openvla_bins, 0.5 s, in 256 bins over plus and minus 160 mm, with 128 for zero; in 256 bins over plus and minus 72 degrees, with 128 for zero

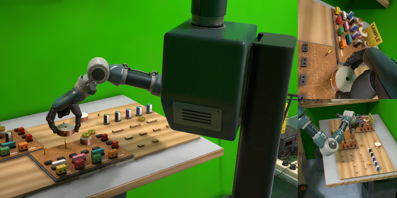R -271 96 1442, -5 93 37, -99 -1 -10, 50, tips 15 13 124, 24 78 125, 6 78 125, -10 43 56, -22 42 51. Base. Camera 705, 4 -93 -36

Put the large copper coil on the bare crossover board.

129 139 122 127 127 127 94 128 128 128 128 128 128 128 128 128 128 128 128 128 128 128 128 128 128
